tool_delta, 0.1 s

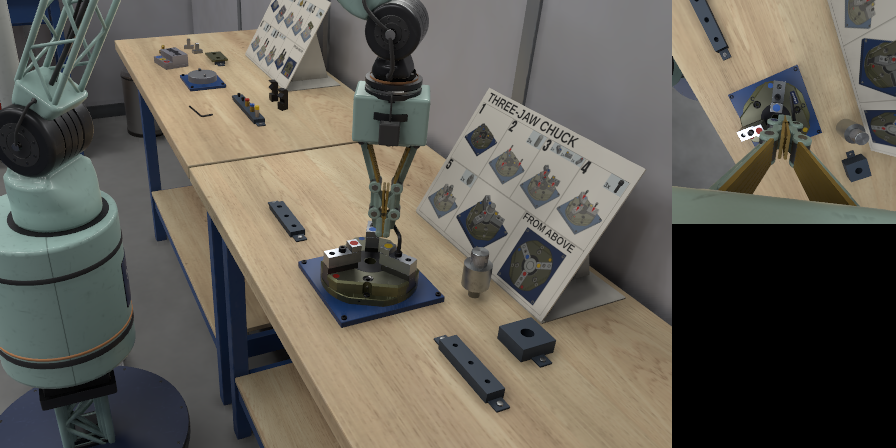R 101 591 1040, 0 100 -1, 99 0 -12, 0. Base. Camera 717, 1 50 87, 100 -3 0

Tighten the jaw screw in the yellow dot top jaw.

R508512500501502500500 B500500500
